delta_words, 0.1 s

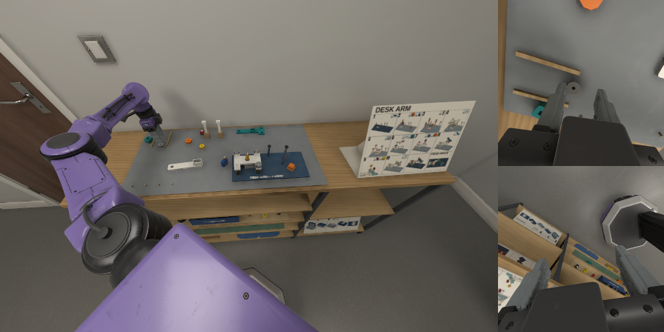R 468 313 21, 0 100 0, -64 0 -77, 94. L -429 537 602, 1 100 -1, 21 -1 -98, 41. Base. Head 34 52. Camera 614, 0 78 62, 100 0 0

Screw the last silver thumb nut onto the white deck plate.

R right 0 L left 21 down 16 away 5 ccw 7 B500500500
